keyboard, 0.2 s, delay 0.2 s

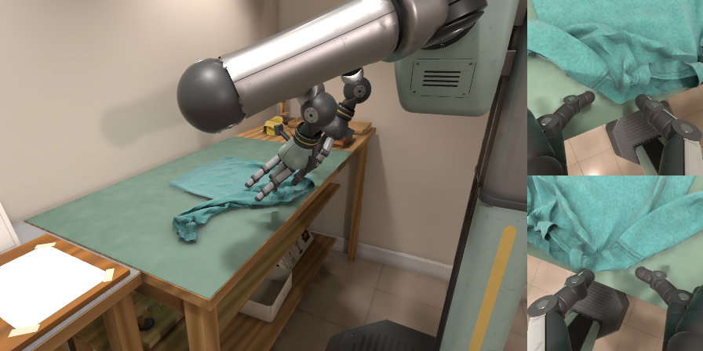R 157 315 943, -46 89 2, 6 1 100, 49, tips 0 -34 145, 23 102 129, 0 32 147, -23 100 131. L 53 325 771, -27 88 38, 81 -1 58, 49, tips 0 34 145, 23 -103 129, 0 -33 147, -23 -102 129. Base. Camera 1207, 0 36 93, 100 1 0

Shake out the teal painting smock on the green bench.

R> s1
